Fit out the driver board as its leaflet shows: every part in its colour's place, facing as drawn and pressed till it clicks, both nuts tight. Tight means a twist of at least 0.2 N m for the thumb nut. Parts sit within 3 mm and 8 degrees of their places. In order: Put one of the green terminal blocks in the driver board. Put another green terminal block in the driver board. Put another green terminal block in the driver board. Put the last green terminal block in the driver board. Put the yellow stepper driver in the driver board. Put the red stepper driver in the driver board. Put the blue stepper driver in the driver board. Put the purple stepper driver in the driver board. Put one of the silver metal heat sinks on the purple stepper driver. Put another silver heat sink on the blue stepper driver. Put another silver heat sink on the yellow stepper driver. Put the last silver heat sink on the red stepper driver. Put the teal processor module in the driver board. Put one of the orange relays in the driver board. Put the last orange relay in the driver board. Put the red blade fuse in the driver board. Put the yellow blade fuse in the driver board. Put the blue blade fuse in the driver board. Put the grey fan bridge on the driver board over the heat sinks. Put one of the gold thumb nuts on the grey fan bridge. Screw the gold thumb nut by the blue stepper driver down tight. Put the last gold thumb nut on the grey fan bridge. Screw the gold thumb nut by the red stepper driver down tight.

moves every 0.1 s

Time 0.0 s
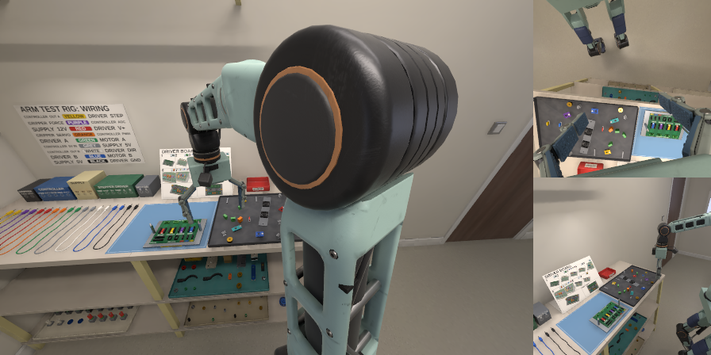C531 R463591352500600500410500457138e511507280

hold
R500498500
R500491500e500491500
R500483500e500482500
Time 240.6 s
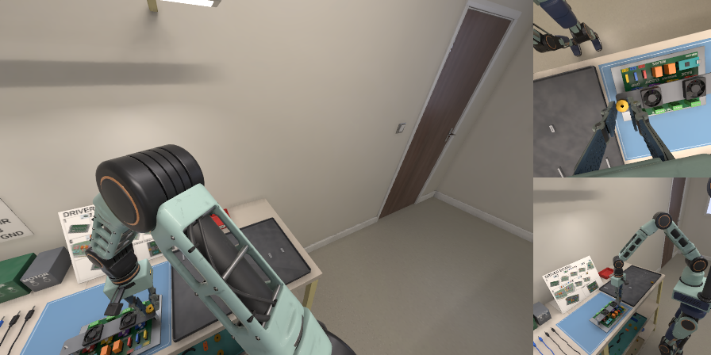C531 R405663321500600500411500454025e463532298

R500500499500553500500
R500500499500552500500
R500500499500554500500
R500500499500553500500
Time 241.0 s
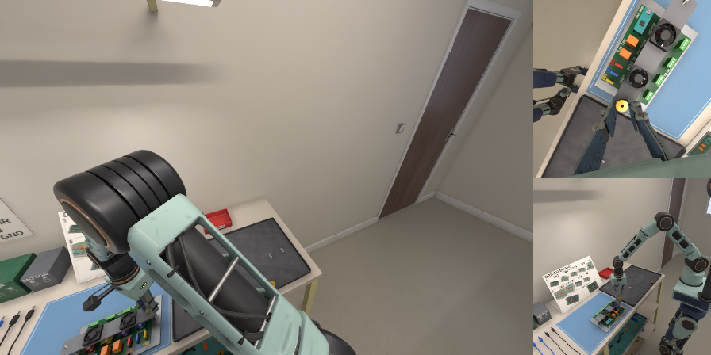C531 R405663321500600500410500543025e460531291

R500500499500553500500
R500500499500552500500
R500500499500553500500
R500500499500553500500e493503486
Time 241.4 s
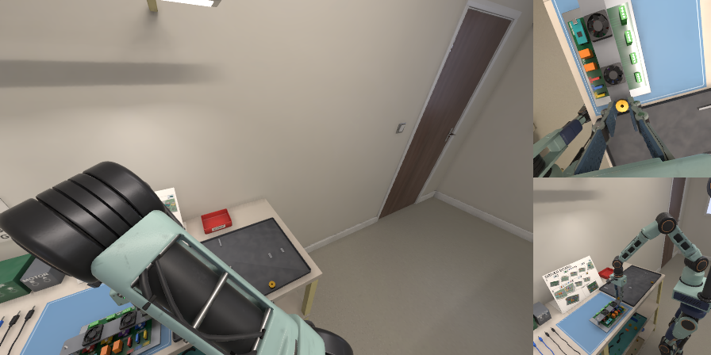C531 R405663322500600500468500595025e457532284

R500500499500553500500
R500500499500553500500
R500500499500541500500
R500500499500520500500
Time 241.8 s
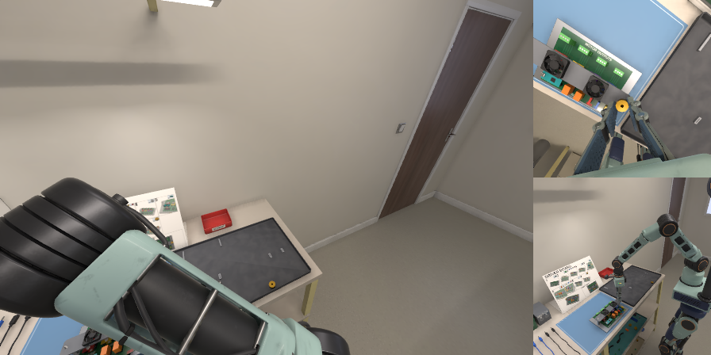C531 R405663322500600500534500594025e454534278

R500500499500505500500
hold
hold
R500500499500499500510
R500500499500499500507
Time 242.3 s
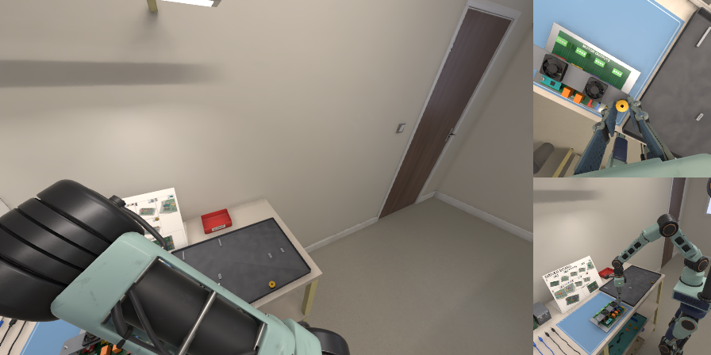C531 R405663321500600500535500594025e453534277

hold
hold
R500500501500488500500
R500500501500467500500
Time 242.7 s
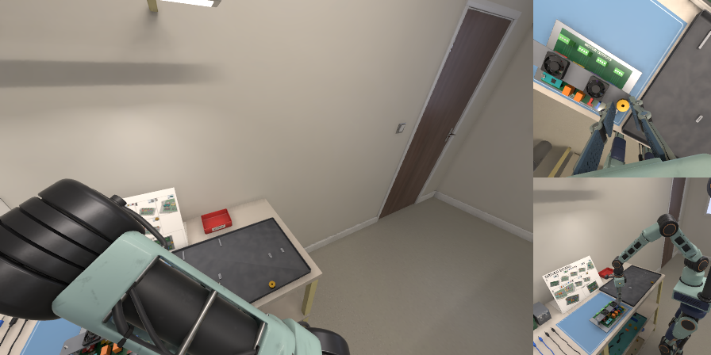C531 R405663321500600500528500596032e454534278

R500500500500453500500
R500500500500448500500
R500500500500447500500
R500500501500447500500
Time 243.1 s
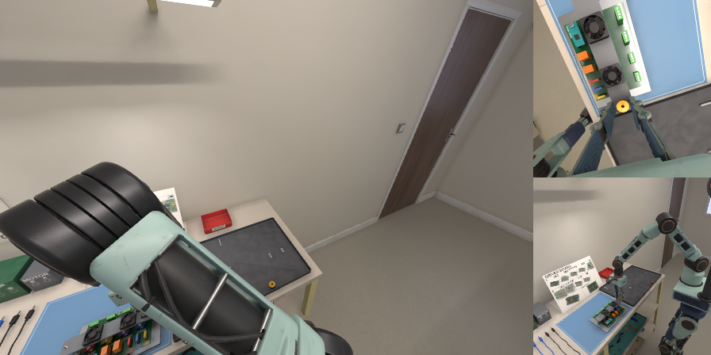C531 R405663321500600500454500589032e457532285

R500500500500448500500
R500500500500448500500
R500500500500448500500
R500500500500448500500
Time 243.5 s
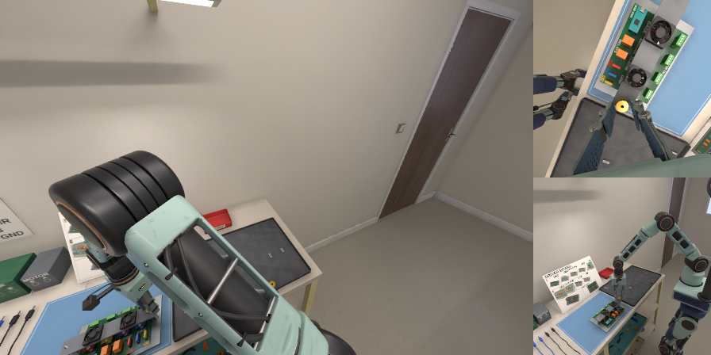C531 R405663321500600500405500530032e460531291

R500500500500448499500
R500500500500449499500
R500500500500448500500
R501500500500448500500
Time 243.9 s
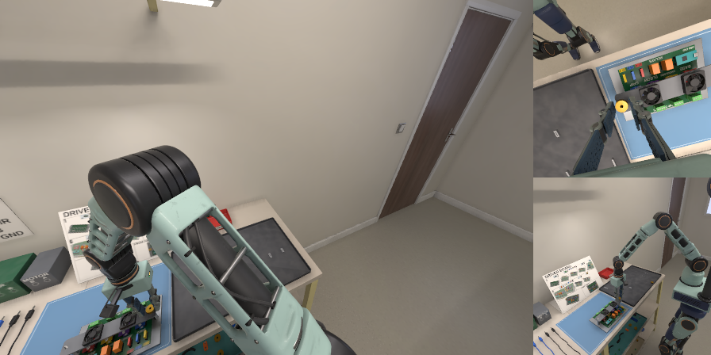C531 R405663321501600501407501462032e463532298

R500500500500448500500
R500500500499448500500e509504521
R500500500499447499500
R500500501500448500500
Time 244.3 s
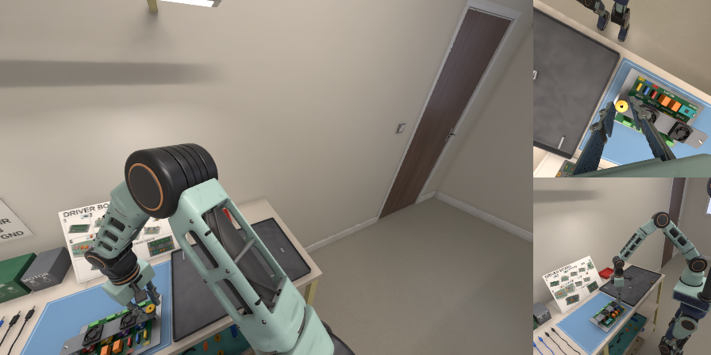C531 R405663321501600500471500404032e467533306

R500500500500448500500
R501500500500448500500
R500500500500448500500
R500501500500448500500
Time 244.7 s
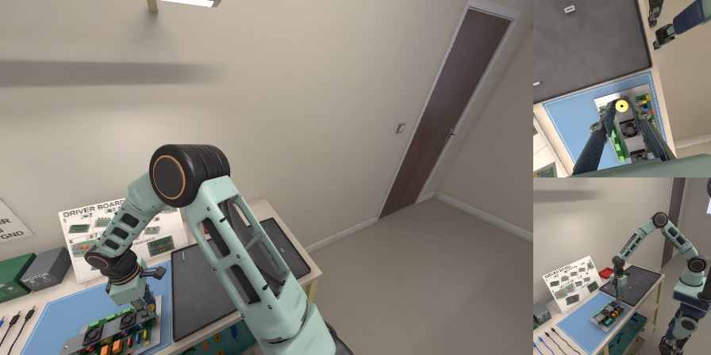C531 R405663321500600500549500413032e470535313

R500501500500449500500
R500500500500447499500
R500500500500447500500
R500500500500448500500
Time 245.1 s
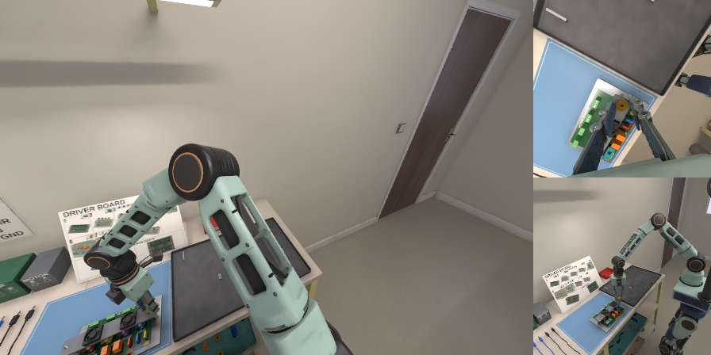C531 R405663321500600500596500473032e473538320

R500500500500448500500
R500500500500448500500e508513519
R500500500500460500500
R500500500500480500500
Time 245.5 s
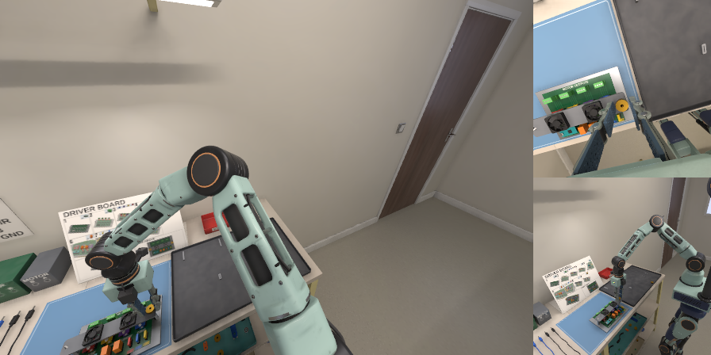C531 R405663321500600500590500543032e476543327

hold
R500500500
R500500500500501500468
R500500500
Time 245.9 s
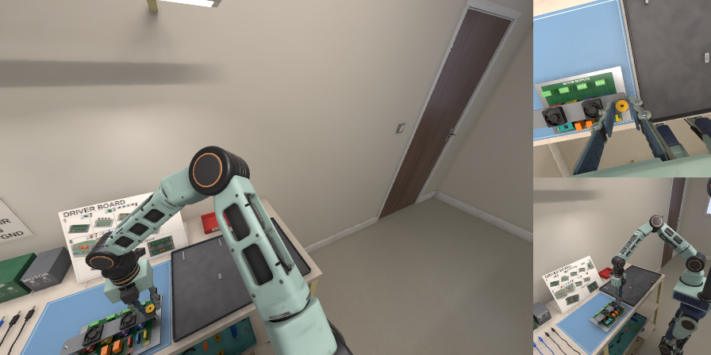C531 R405663321500600500588500548029e476543327

hold
hold
hold
hold
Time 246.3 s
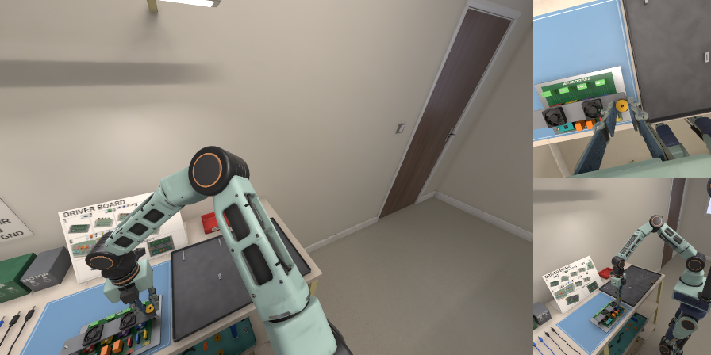C531 R405663321500600500588500547024e476543327

R500500500500512500500
R500500500500533500500
R500500500500548500500
R500500500500553500500
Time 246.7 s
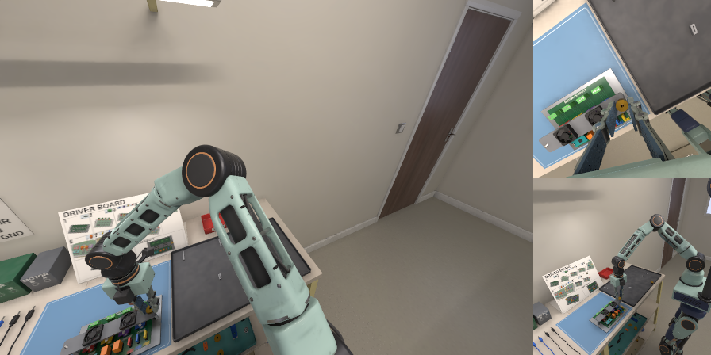C531 R405663321500600500600500507024e475540323

R500500500500554500500
R500500500500553500500
R500500500500554500500
R500500500500553500500
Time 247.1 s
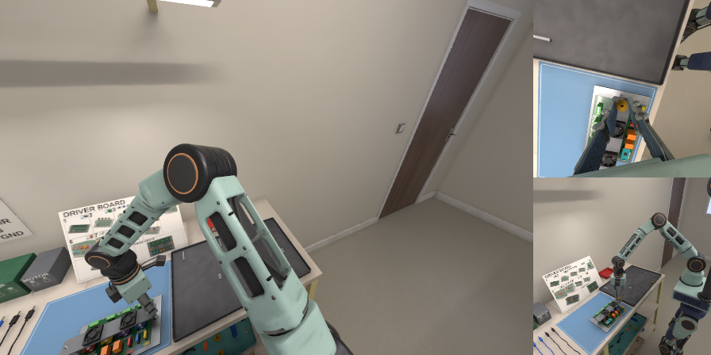C531 R405663321500600500573500432024e471536316

R500500500500553500500
R500500500500553500500
R500500499501553500500
R500500499501554500500
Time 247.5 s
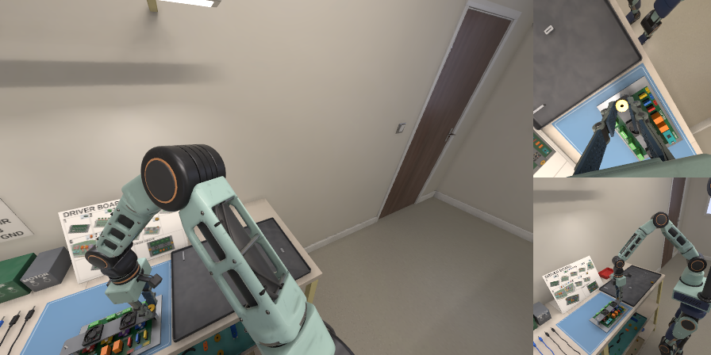C531 R405663321500600500502500400024e468534308

R500500499500553500500
R500500499500553500500
R500500499500553500500
R500500499500554500500
